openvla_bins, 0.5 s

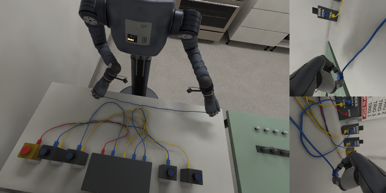R -308 -10 874, -69 29 66, -11 86 -49, 4, tips 14 34 124, 16 61 126, 7 45 63, -10 41 57, -22 41 52. L 427 103 869, 58 48 66, 16 -86 49, 3, tips 15 -35 124, 16 -61 126, 7 -44 64, -10 -41 57, -22 -41 51. Base. Camera 850, 7 -48 -87

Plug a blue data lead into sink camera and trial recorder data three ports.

164 139 46 132 105 85 0 128 128 128 128 128 128 128 128 128 128 129 128 128 128 128 103 125 41 125 153 171 0 128 127 128 128 128 128 128 127 127 128 127 127 128 128 128 128 128 128
